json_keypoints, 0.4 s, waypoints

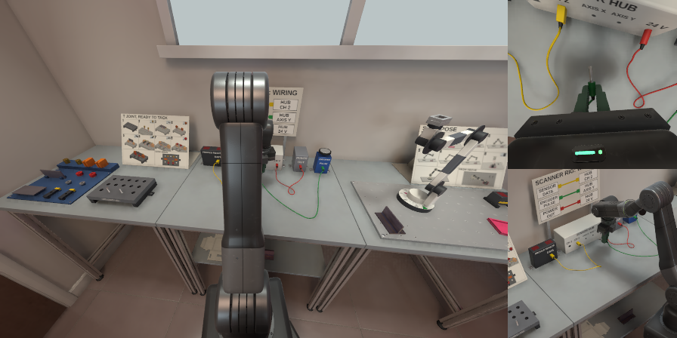R 579 -109 96, 13 2 -99, 11 -99 0, 12. Base. Head -6 36. Camera -81 -9 589, 80 -8 -59, -10 -100 0
{"arm": {"points": [563.6, -111.0, 215.5, 577.1, -93.0, 96.5, 580.5, -125.2, 96.5]}, "base": [0.0, 0.0, 0.000], "head": [-0.098, 0.630]}

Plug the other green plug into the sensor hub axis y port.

{"arm": {"points": [626.0, -135.8, 183.4, 644.9, -126.5, 64.5, 639.4, -152.4, 64.5]}, "base": [0.0, -0.1, 0.000]}
